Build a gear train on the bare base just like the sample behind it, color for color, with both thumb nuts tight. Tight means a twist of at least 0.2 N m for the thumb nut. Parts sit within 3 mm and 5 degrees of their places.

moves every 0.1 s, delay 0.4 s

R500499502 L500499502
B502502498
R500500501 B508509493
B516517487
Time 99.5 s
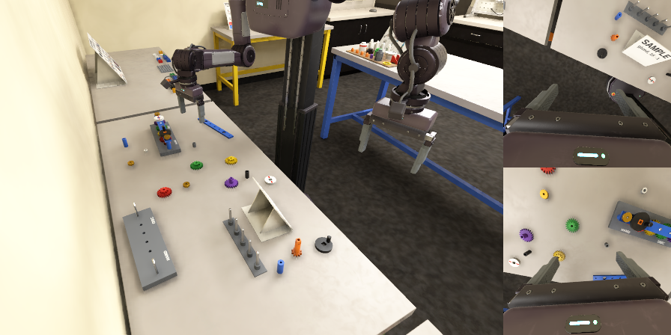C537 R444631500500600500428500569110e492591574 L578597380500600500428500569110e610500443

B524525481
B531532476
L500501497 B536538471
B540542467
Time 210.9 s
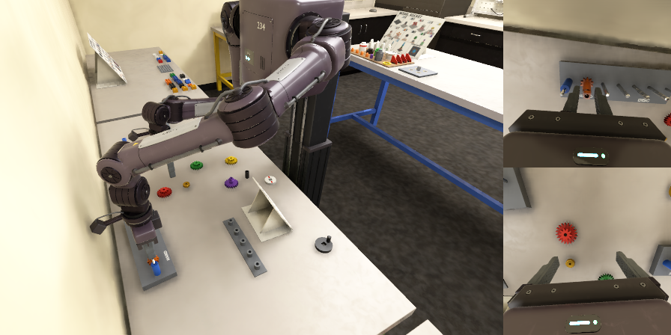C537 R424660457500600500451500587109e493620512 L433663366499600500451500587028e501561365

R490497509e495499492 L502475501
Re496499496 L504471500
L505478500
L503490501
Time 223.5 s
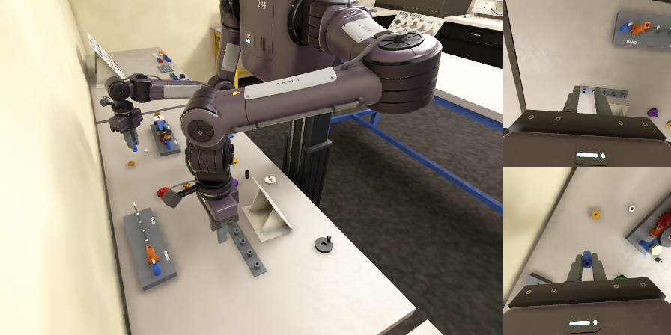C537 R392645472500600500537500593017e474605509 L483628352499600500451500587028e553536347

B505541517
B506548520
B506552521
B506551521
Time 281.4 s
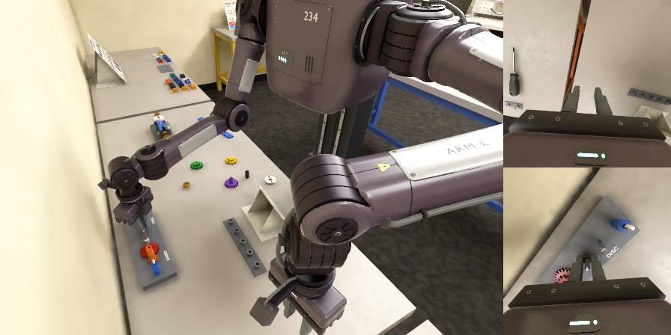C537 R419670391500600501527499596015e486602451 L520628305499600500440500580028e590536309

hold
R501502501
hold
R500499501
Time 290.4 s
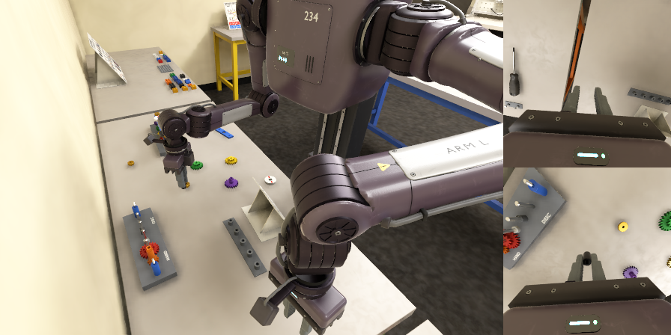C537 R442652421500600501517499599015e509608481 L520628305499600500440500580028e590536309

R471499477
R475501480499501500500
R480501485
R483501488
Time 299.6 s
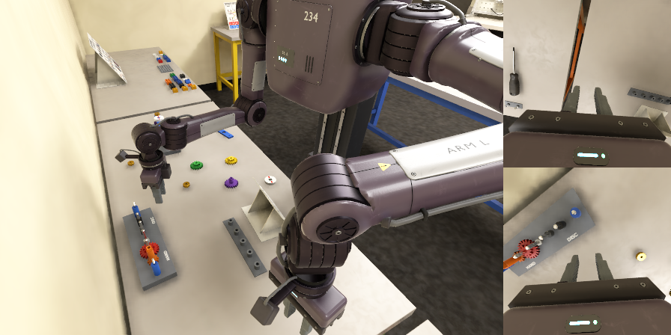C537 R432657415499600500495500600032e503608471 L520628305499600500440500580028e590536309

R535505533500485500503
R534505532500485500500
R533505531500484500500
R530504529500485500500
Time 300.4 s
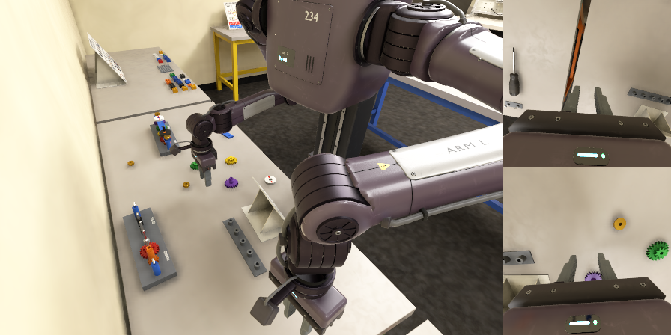C537 R465663444499600500447500585040e541596496 L520628305499600500440500580028e590536309

R510501510500496499500
R505500505
R502500502500499500500
hold
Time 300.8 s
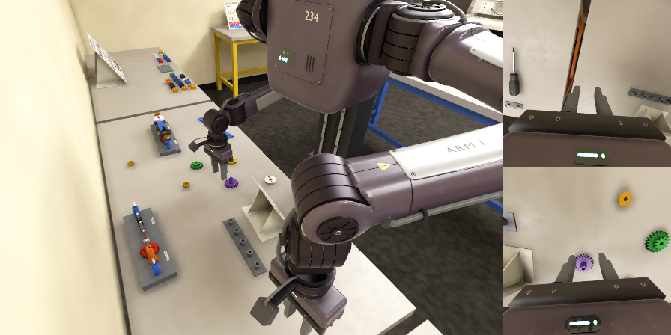C537 R473665452499600500436500577044e548589499 L520628305499600500440500580028e590536309

hold
hold
hold
Re493503504
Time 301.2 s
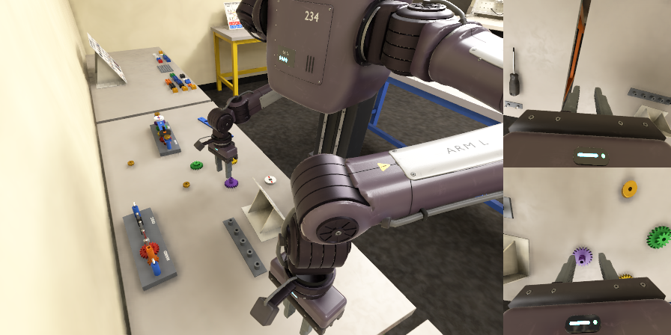C537 R476665454500600500432500574044e551587500 L520629305500600500440500580028e589536309

hold
Re492505502
Re490507502
Re489507502
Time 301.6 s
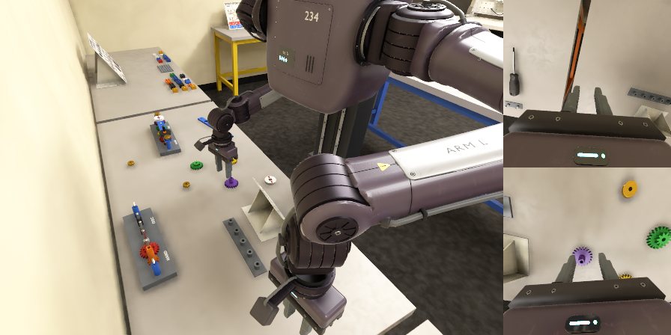C537 R476665454499600500433500574044e550587501 L520628305499600500440500580028e589536309

Re489507501
R500500501e488507501
Re486507502
Re483508504
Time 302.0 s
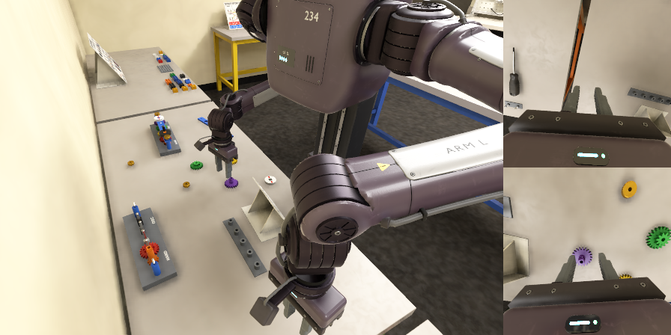C537 R476665454499600500433500574044e547589503 L520628305500600500440500580028e589536309

Re481507506
Re478506509
Re474504513
Re469501516
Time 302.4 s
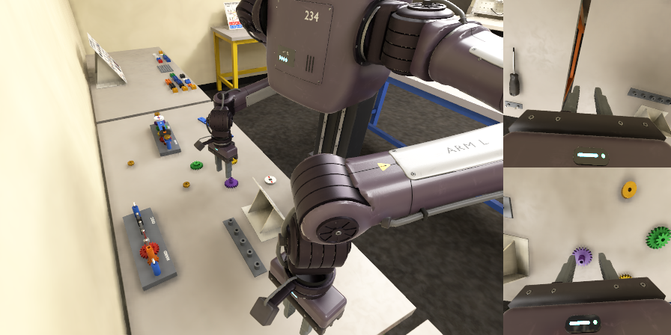C537 R476665454499600500433500574044e538592506 L520628305499600500440500580028e590536309

Re464497520
Re459494522
Re456490521
Re453487519
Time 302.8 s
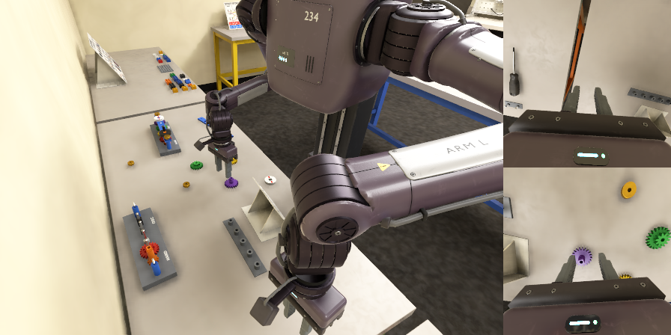C537 R476665454499600500432499574044e526593514 L520628305500600500440500580028e590536309

Re451484517
Re452482512
Re453480508
Re455480504
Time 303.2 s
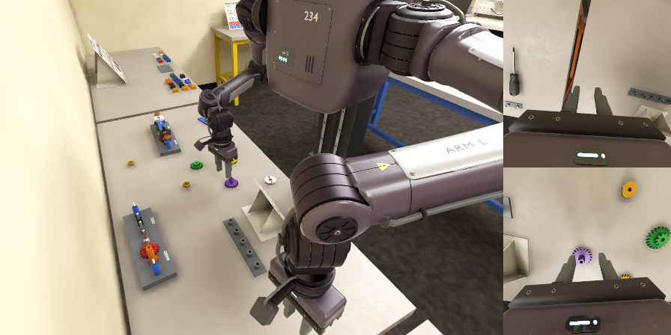C537 R476665454499600500433499574044e507588524 L520628305500600500440500580028e590536309

Re465484501
hold
hold
hold
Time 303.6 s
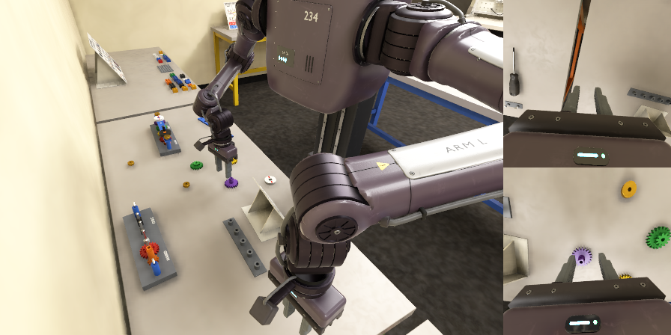C537 R476665454499600500433499574044e486579528 L520628305500600500440500580028e590536309

hold
hold
Re488495498
Re476489496
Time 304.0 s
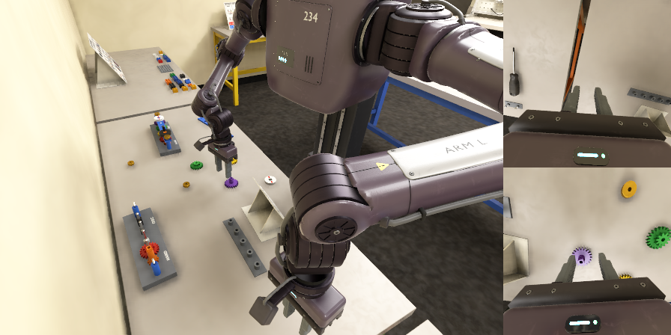C537 R476665454500600500433500574044e482577529 L520628305500600500440500580028e590536309

Re473486495
Re474486494
Re476487493
Re479489492
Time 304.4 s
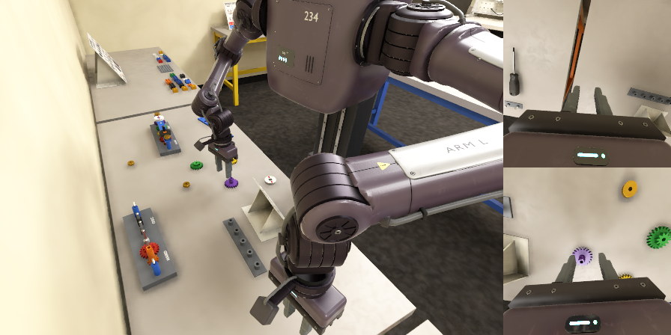C537 R476665454500600500433500574044e477574528 L520628305499600500440500580028e590536309

Re481490492
Re483490492
Re484490492
Re485491491
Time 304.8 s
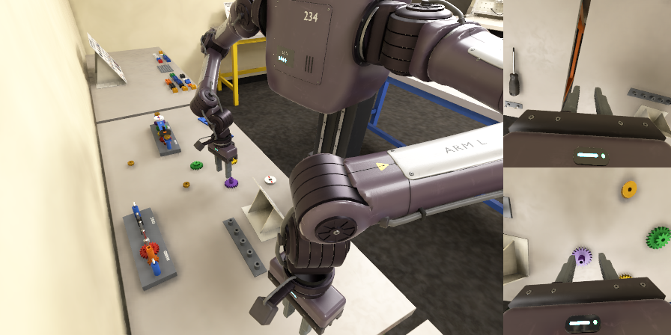C537 R476665454499600500433500574044e467568526 L520628305500600500440500580028e590536309

Re486492491
Re487493491
Re488493491
Re489493491
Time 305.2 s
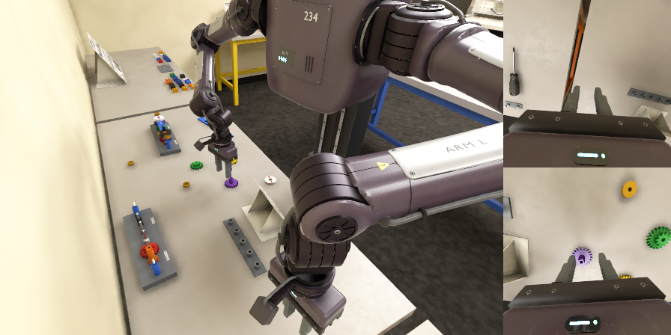C537 R476665454500600500433500574044e459564522 L520628305500600500440500580028e590536309

Re489493491
Re489493490
Re489493490
Re489493489
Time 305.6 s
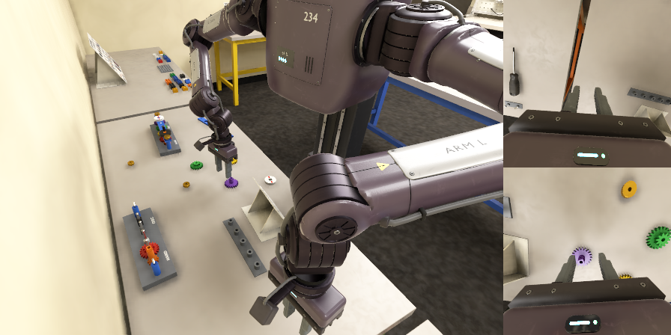C537 R476665454500600500433500574044e454560519 L520628305500600500440500580028e590536309

Re489492489
Re489492488
Re489492487
Re489491486
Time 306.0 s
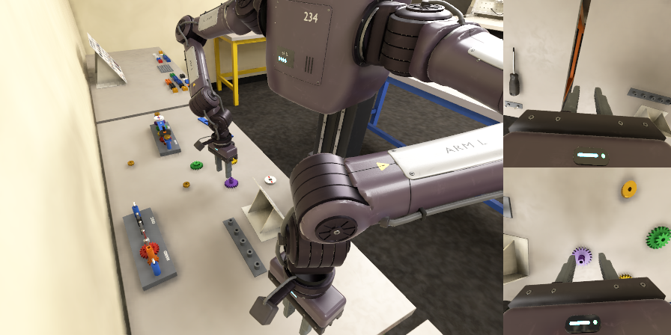C537 R476665454500600500433500574044e449557515 L520628305500600500440500580028e590536309

Re489491484
Re488490483
Re488490482
hold
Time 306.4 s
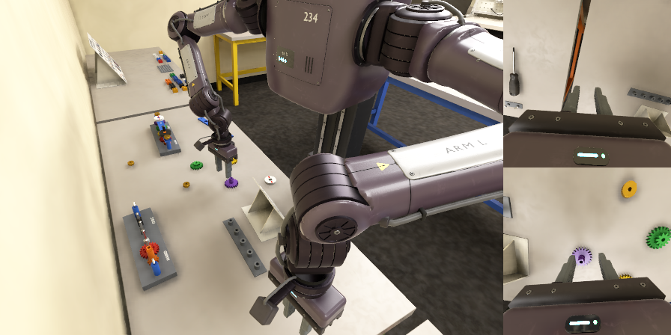C537 R476665454500600500433500574044e444553510 L520628305500600500440500580028e590536309

hold
hold
hold
hold
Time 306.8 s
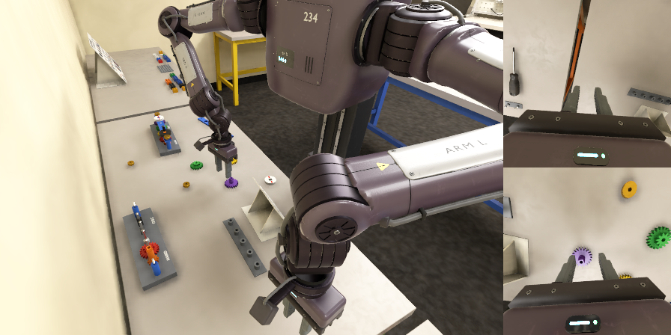C537 R476665454499600500433500574044e440549504 L520629305500600500440500580028e590536309

R501500505
R501501509
R502501514e509499517
R503501519e514499524
R503501523e516496527
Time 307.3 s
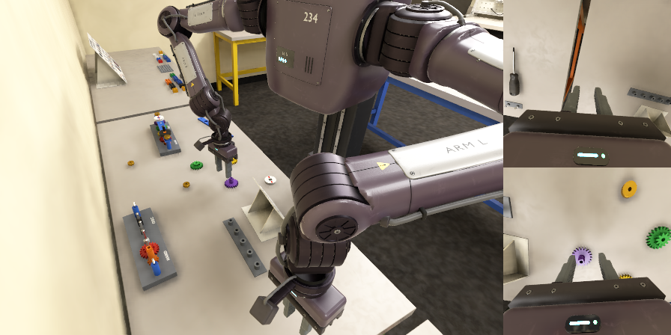C537 R476665454500600500433500574044e440549505 L520628305500600500440500580028e590536309

R504501526e519494529
R504501529e521491529
R503502531e521488527
R503502530
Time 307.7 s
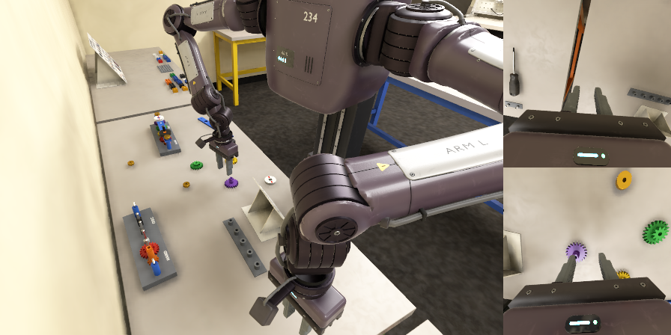C537 R477665461500600500433500574044e446548515 L520628305500600500440500580028e590536309

R503501531
R504501531
R504503530
R504506528
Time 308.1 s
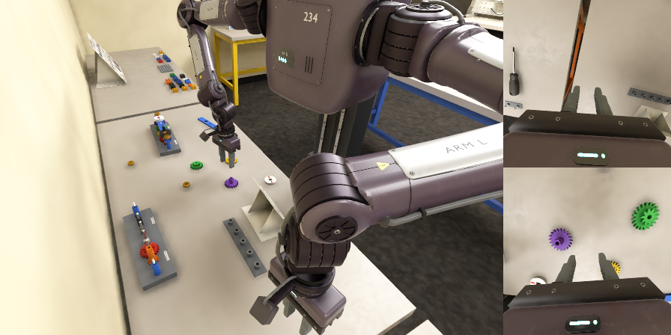C537 R478666474500600500433500574044e455542527 L520628305500600500440500580028e590536309

R503509523
R502513514
R501516505
R501514501
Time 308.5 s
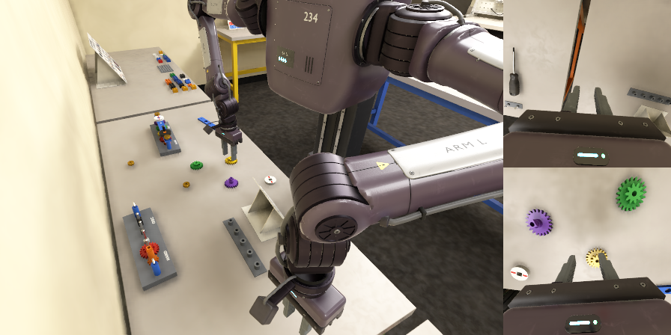C537 R480668487500600500433500574044e462537533 L520628305500600500440500580028e590536309

R501509501
R501504501
R501501501
hold
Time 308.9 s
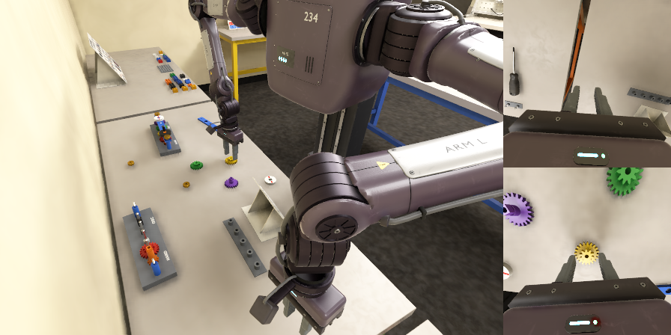C537 R480674492500600500432500574044e459540530 L520628305500600500440500580028e590536309

hold
hold
hold
hold
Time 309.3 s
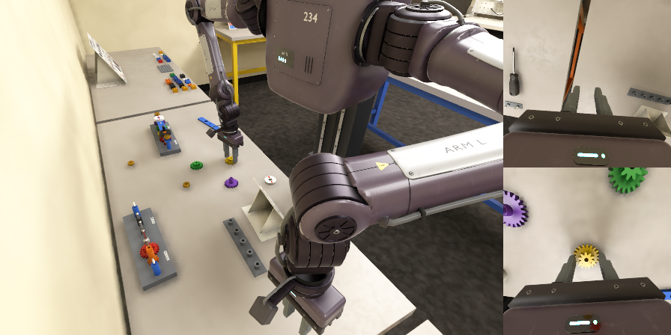C537 R480676492500600500433500574044e458541530 L520628305500600500440500580028e590536309

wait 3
R501500500
hold
R501500500
hold
hold
R501500501500500500460
R501500501500500500460
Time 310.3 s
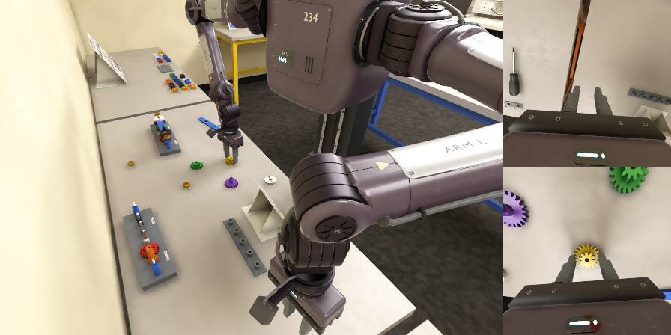C537 R480676492500600500433500574044e458542530 L520628305500600500440500580028e590536309

R501499500500500500460
R501499500
hold
R501500501500500500470
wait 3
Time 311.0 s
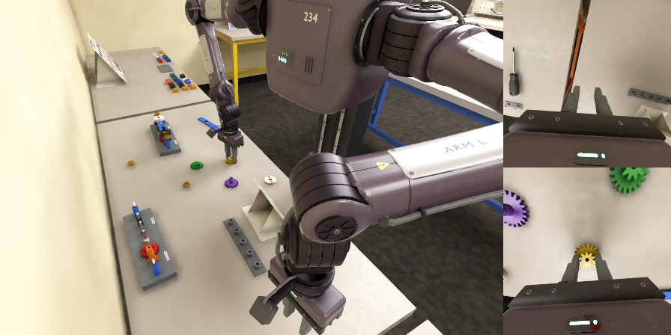C537 R481675492500600500433500574029e458542530 L520628305500600500440500580028e590536309

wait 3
R501495500
R501489500
R500483500
R500479498
R495479489500498500500
R491482479500496500500
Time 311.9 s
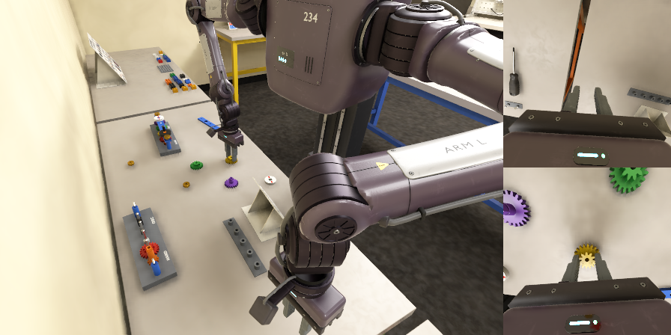C537 R481674492500600500433500574029e459541530 L520628305500600500440500580028e590536309

R485487469500494500500
R482493463500493500500
R481495460500492500500
R480495461500492500500
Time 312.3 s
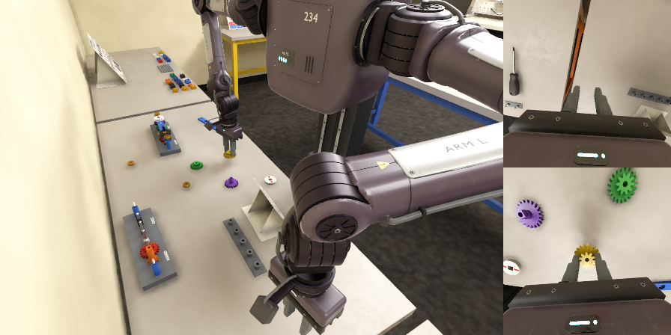C537 R479665488500600500431500572029e464535534 L520628305499600500440500580028e590536309

R480494461500493500500e479520475
R480494460500493500500
R481495460500492500500
R480496460500492501500
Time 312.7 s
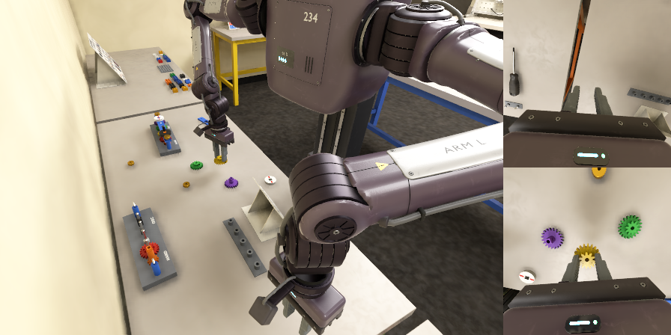C537 R470662472500600500423500564029e457540529 L520628305500600500440500580028e590536309

R480495460500492501500
R480494460500492500500
R481494461500492500500
R480494461500492500500
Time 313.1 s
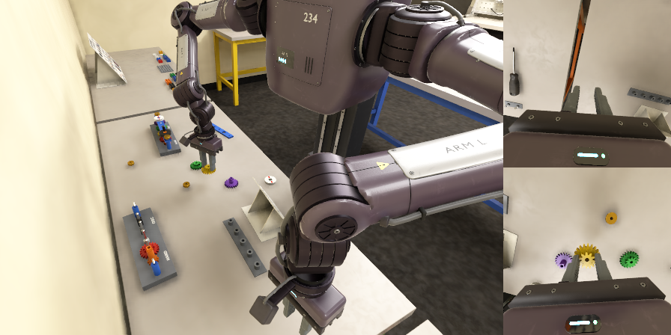C537 R460660452500600500415500553029e446549514 L520628305500600500440500580028e590536309

R480494461500492500500e487504462
R481494460500493500500e489502461
R481495460500493501500e491499460
R481495461500492501500e492498460
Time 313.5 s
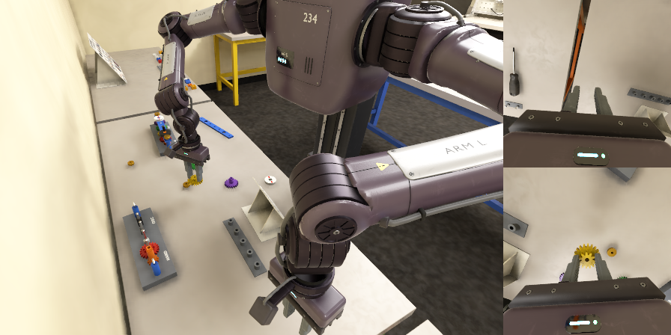C537 R452657436500600500410500544029e440553503 L520628305500600500440500580028e590536309

R481495462500492500500e495499461
R480494461500492500500e498499462
R479495461499493500500e500499460
R480497462499495501500
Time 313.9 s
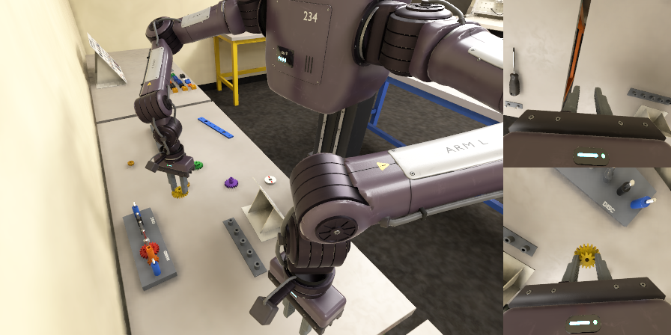C537 R442655418500600500406500533029e435554486 L520628305500600500440500580028e590536309

R482499465500497501500
R484500469
R488501476
R491501481
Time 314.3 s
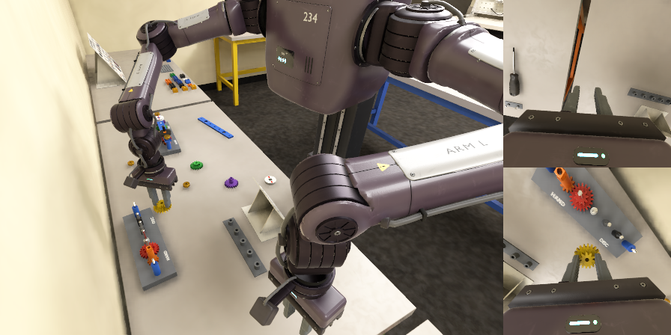C537 R432654398500600500402500521029e434553465 L520629305500600500440500580028e590536309

R493501487
R495500492499499500500
R497500496
hold
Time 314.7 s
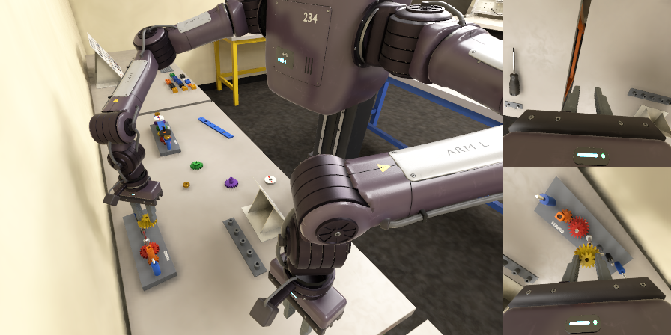C537 R426654387500600500402500520029e436554454 L520629305499600500440500580028e590536309

hold
R501499502
hold
hold
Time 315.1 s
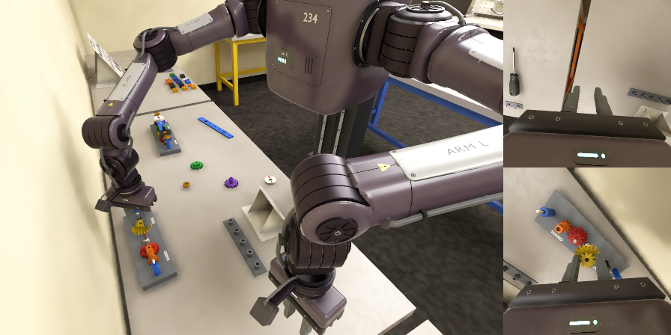C537 R424655383500600500402500519029e438554449 L520628305499600500440500580028e590536309

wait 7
R500499503
hold
hold
hold
R500501501
R500503502
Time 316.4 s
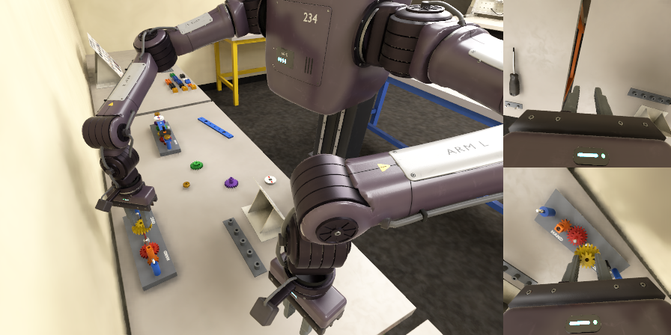C537 R424654383500600500402500519029e438554449 L520628305499600500440500580028e590536309

R500504503
R499504503
R499503502
R500502502
R501502502
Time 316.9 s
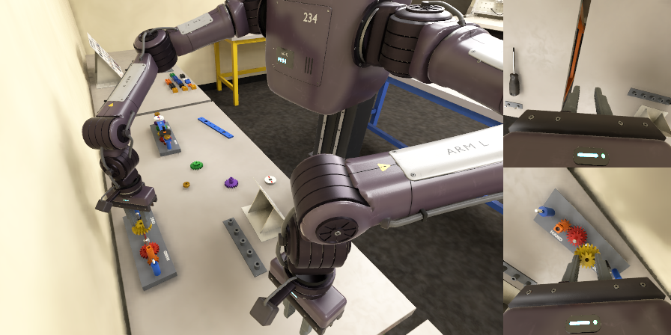C537 R424656383500600500402500519029e438555449 L520628305499600500440500580028e590536309

hold
R501501502
R500501502
R500501502
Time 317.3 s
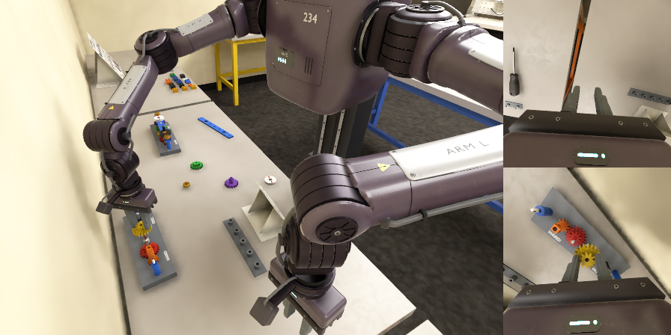C537 R424657383500600500402500519029e438556449 L520628305499600500440500580028e590536309

R501501502
R501501502
R500502501
R500503501
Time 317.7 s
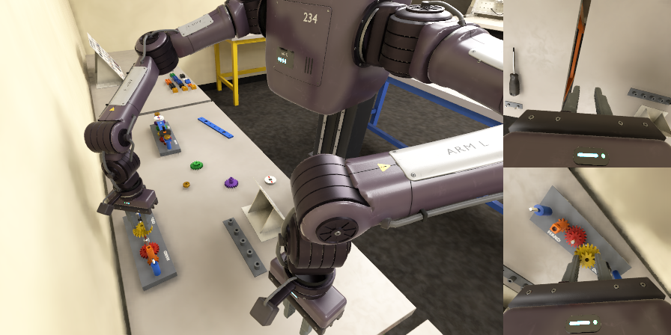C537 R424658383500600500402500519029e439556449 L520628305499600500440500580028e590536309

R500503502
R500504502
R501504502
R501504501
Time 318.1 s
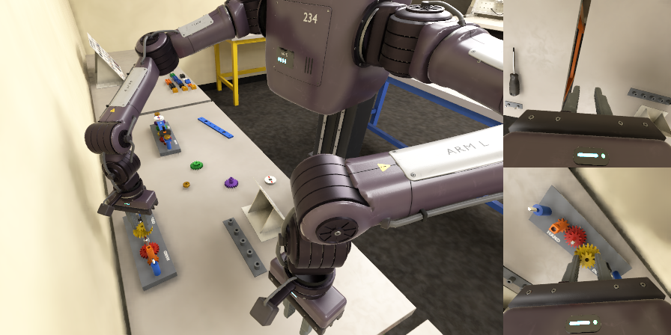C537 R424659383500600500402500519029e439557448 L520628305499600500440500580028e590536309

R500504501
R500504502
R501504502
R501504502
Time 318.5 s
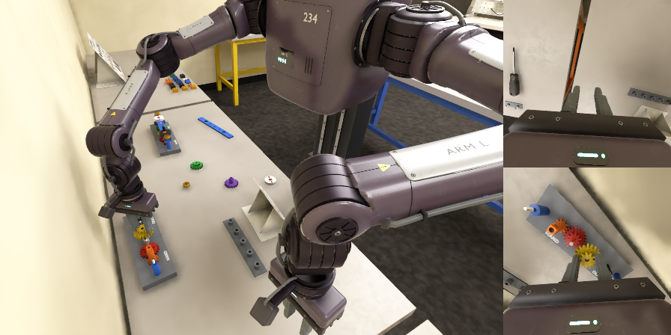C537 R424661383500600500402500519029e440558448 L520628305499600500440500580028e590536309

R500504502
R500504502
R500504502
R500504502
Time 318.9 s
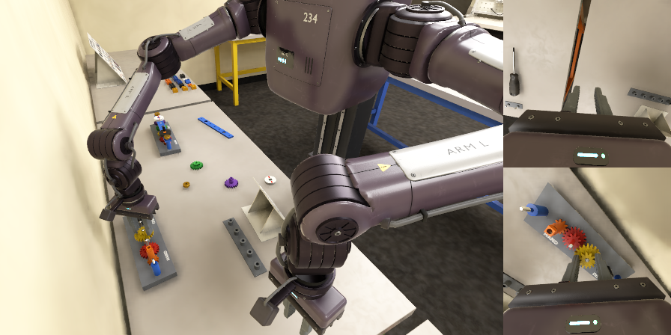C537 R424663383500600500402500519029e440559447 L520628305499600500440500580028e590536309

R500504502
R500504502
R500503502
R500502503
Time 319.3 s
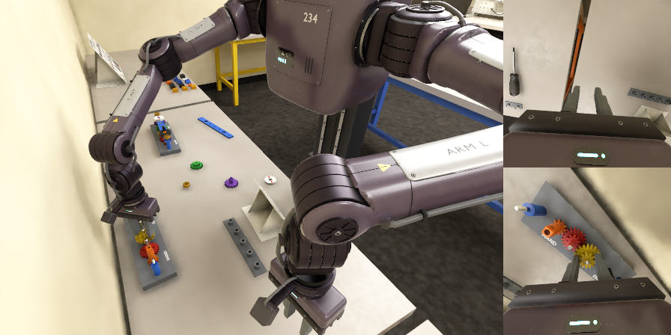C537 R424665383500600499402500519029e441560447 L520628305499600500440500580028e590536309

R500502503
R500502503
R501502503
R501502503
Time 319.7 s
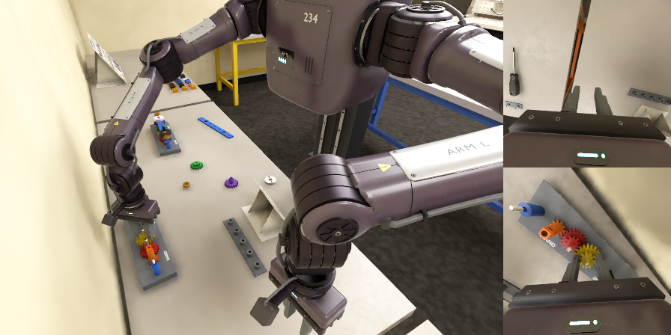C537 R424667383500600499402500519029e441561446 L520628305499600500440500580028e590536309

R500502502
R500502502
R500499502
hold
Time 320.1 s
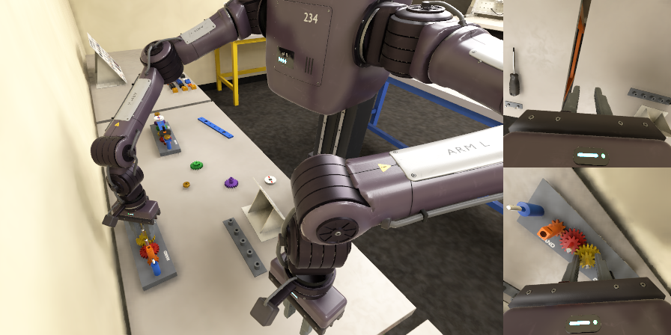C537 R424668383500600499402500519029e442561446 L520628305499600500440500580028e590536309

hold
hold
hold
hold
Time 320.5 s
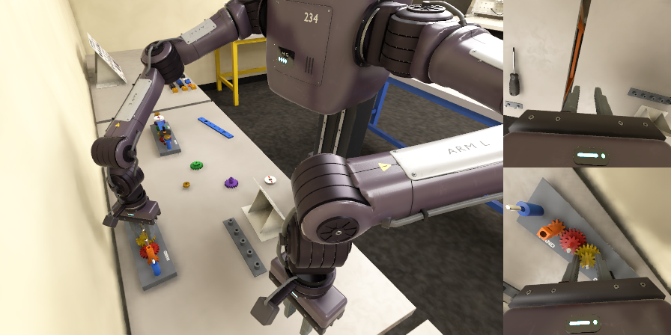C537 R424668383500600500402500519029e442561446 L520629305499600500440500580028e590536309

R500499503500500500515
R500499503500500500506
hold
hold
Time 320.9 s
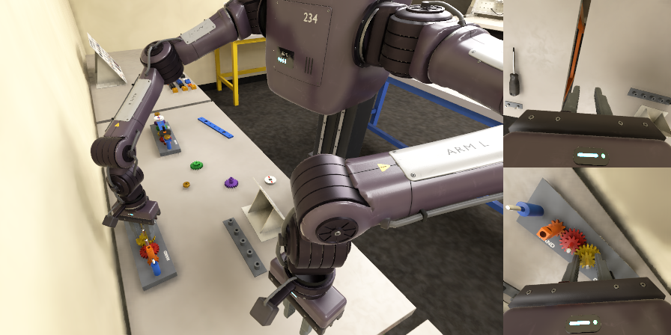C537 R424668383500600499402500519029e442561446 L520628305499600500440500580028e590536309

hold
hold
hold
hold
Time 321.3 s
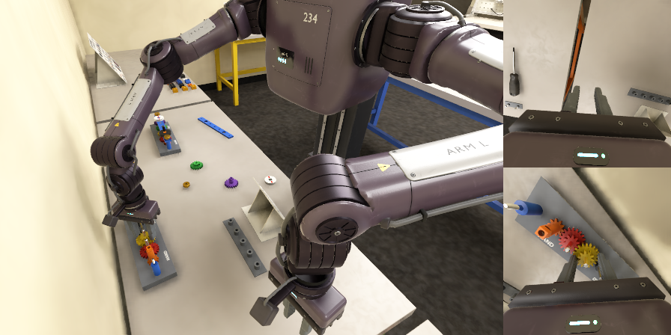C537 R423668384500600500402500519035e442561446 L520628305499600500440500580028e590536309

hold
R501494502
R501488502
R500483501
R500478503
